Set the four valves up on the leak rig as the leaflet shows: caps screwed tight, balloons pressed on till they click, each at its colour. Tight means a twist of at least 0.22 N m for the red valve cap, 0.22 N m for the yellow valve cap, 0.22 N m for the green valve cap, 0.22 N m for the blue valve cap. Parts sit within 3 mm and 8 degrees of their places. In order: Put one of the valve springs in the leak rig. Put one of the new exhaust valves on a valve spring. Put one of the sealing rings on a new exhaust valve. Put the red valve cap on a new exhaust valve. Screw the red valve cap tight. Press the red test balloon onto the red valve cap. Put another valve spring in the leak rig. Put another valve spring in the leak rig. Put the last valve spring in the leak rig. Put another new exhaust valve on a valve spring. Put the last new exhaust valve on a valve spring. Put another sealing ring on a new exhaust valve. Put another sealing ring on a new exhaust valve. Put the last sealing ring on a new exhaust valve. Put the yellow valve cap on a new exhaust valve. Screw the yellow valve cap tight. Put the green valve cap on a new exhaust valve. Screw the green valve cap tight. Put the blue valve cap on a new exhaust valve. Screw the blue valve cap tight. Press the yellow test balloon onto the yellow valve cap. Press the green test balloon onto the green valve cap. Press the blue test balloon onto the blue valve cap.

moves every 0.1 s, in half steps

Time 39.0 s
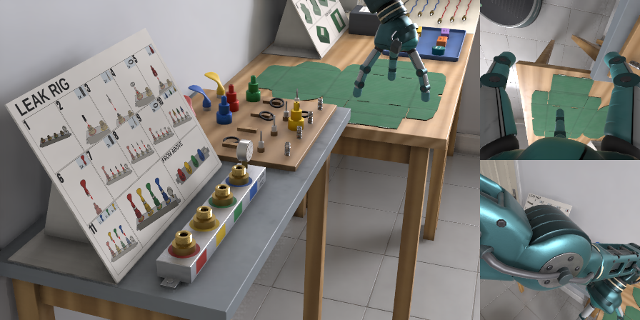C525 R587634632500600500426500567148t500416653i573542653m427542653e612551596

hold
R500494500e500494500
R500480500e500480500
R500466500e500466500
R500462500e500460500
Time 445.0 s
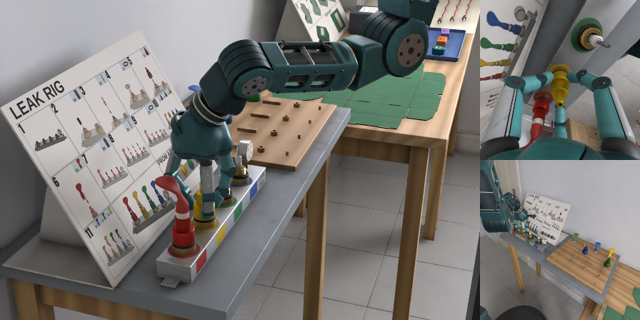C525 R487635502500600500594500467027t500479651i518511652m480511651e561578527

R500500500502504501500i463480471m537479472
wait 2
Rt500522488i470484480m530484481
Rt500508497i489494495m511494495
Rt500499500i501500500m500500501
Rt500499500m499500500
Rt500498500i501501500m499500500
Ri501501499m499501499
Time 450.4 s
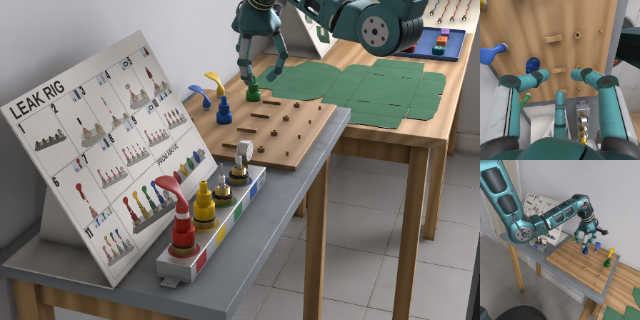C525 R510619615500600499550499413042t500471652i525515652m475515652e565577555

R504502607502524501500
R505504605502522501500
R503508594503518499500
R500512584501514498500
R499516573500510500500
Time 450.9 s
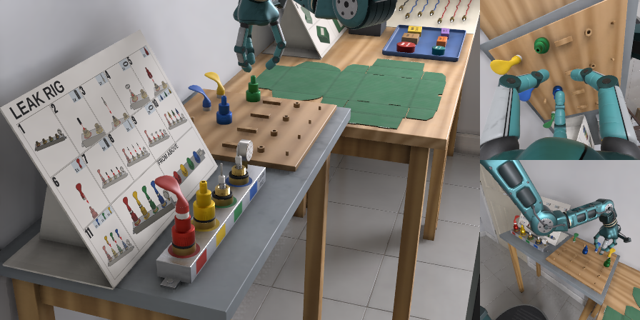C525 R511621639500600499535499406042t500471652i525515652m475515652e556570572

R498518564502508501500
R499522551502506501500
R499524540502504501500
R500522522
R500518506
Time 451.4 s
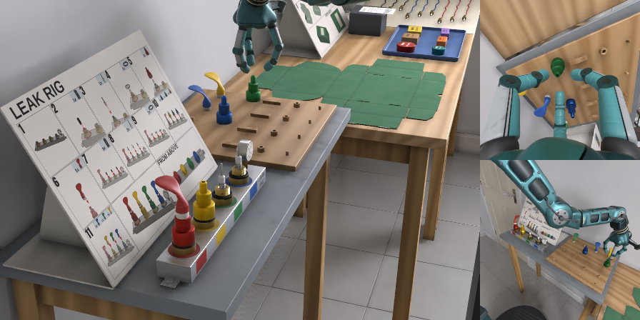C525 R511627653500600499529499404042t500471652i525515652m475515652e552563582

R498510499
hold
hold
hold
R500506500
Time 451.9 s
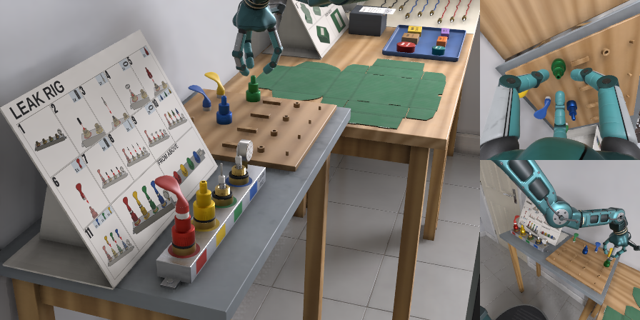C525 R511628653500600500529500404042t500471652i525515652m475515652e552563582

R501514503
R500522506
R498526506
R497532503
R497536501
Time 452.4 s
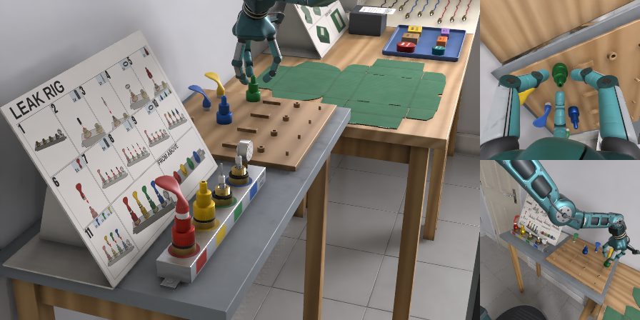C525 R510635654500600499529499404042t500471652i525515652m475515652e551561584

R500538500
R500538500
R500530500
R501520498
R500510500
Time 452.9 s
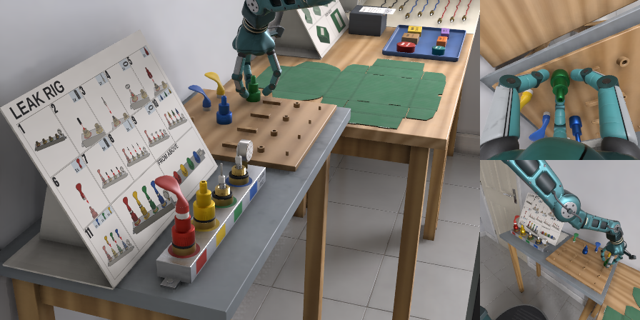C525 R510642654500600500529499404042t500471652i525515652m475515652e549558587

hold
hold
hold
Rt500505500i496498500m504498500
hold
Ri496498500m504498500
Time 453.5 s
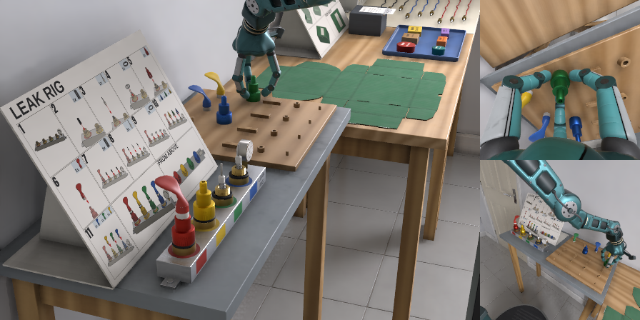C525 R510642654500600500529500404034t500475652i522513652m478513652e549557587

Rt500505500i496498500m504498500
Ri496498500m504497500
Rt500505500i496497500m501500500
Rt500503499i495497498m505497498
Rt500509496i488493494m513493494
Rt500511494i485492492m516491492
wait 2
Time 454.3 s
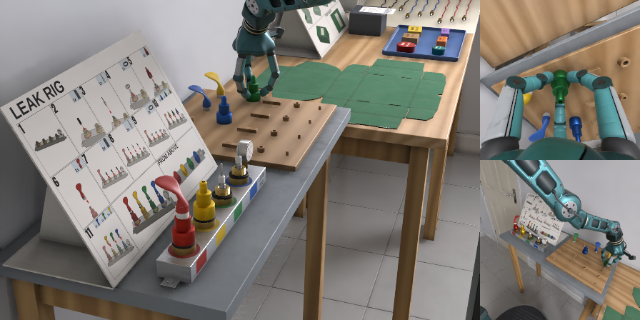C525 R510643654500600500529500404028t500479652i519511652m480512652e549557587

Rt500510496
hold
hold
hold
R499498502
hold
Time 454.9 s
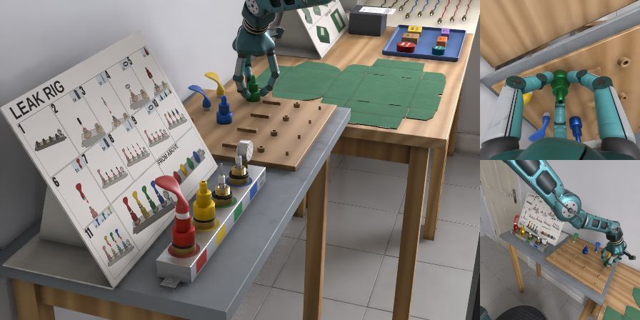C525 R510642654500600500529500404028t500479652i519511652m480512652e549557587

hold
hold
R500490500
R500478500
R500464500
R502456496
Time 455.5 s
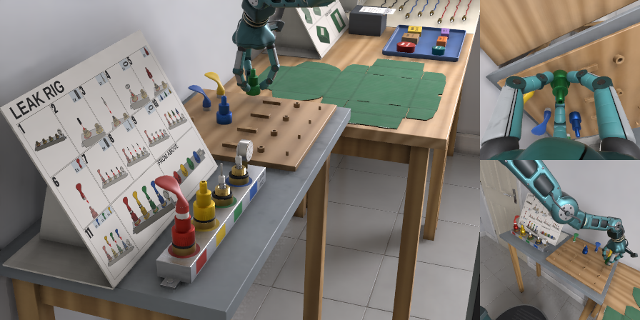C525 R510637654500600500529500404028t500479652i519511652m480512652e550559586

R504452484500498500500
R508450471500496500500
R511450453500492500500i486493493m516490492
R516450440500490500500t500512495i484492492m518489491
R518450434498488499500t500514494i482491490m520488489
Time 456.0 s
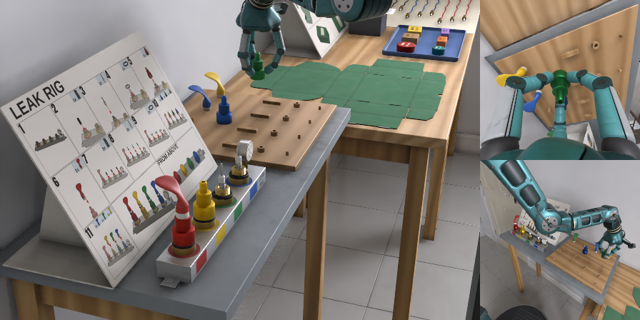C525 R513625644500600501535501406027t500479652i519511652m480512652e556569574

R517452431498488499500t500515493i481490489m521488488
R504466420498482499500
R493484406498476499500i481490490
R486494397498474499500i482491490
R485496394498478499500i482491490
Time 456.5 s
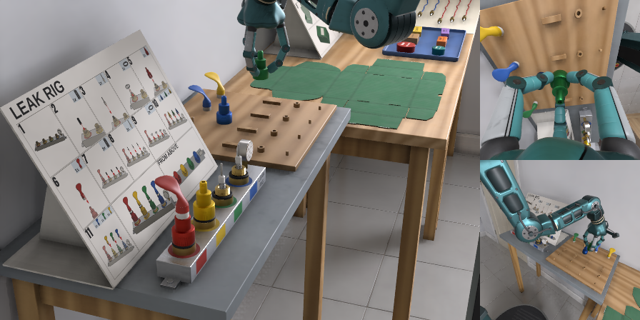C525 R513618621500600500551500414027t500479652i518511652m480512652e564576559

R485496394498480499500i482491490
R484496396500478500500i481491490
R484496396500474500500i481491490
R484496396498472499500i481491490m521487488
R482496396498470499500i482491490m521487488
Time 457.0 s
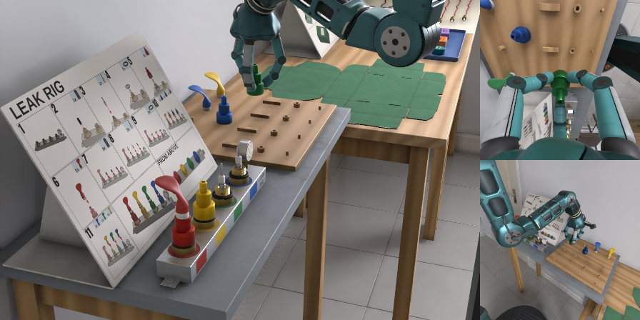C525 R509617594500600501568500427027t500479652i518511652m480512652e571580546

R482498396498470499500i482491490m520487488
R485498394497470501500i481491490m520487488
R486496395497470501500i481491490m520487488
R484496396497468501500i482491491m520487489
R484496396498468499500i482491491m520487489
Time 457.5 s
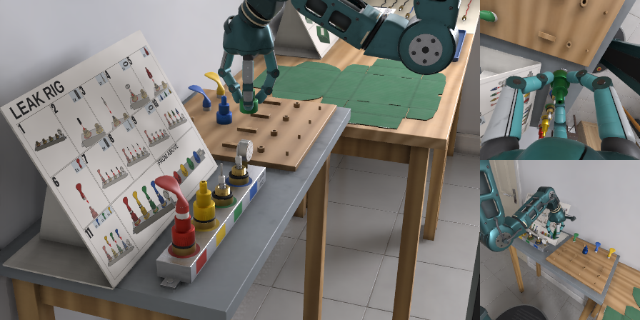C525 R505616568500600501586500449027t500479652i518511652m480512652e579581539

R485498394498468499500i482491491m520487489
R483498394498470499500i481491490m520487488
R483498394497470501500i481491490m520487488
R485496394497468501500i481491491m520487489
R484496396497468501500i481492491m520487489
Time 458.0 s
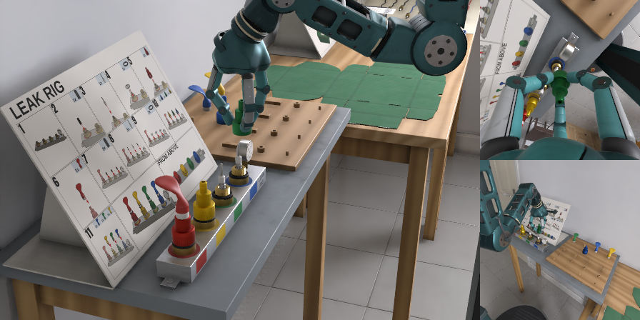C525 R502616543500600501596500471027t500479652i518511652m480512652e581581538

R480498401498470499500i481492491m520487489
R471502417498474499500i481492490m520487488
R465504436498478499500i481492490m520487488
R467508454497484501500i481492490m520487488
R473512465499486502500i481492490m520487488
